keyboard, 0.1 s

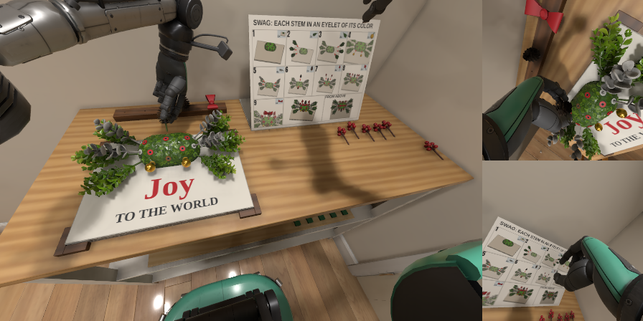R 223 35 379, 5 87 50, 11 -50 86, 10, tips 15 29 124, 15 65 125, 6 44 74, -10 40 66, -21 39 59. L -173 265 344, -32 60 -73, 15 -73 -66, 26, tips 16 -26 124, 24 -66 125, 6 -69 126, -10 -42 56, -22 -42 51. Base. Head -14 36. Camera 1157, 5 78 62, 100 -7 0

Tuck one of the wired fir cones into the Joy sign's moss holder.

L> d1 s1 k1 x15
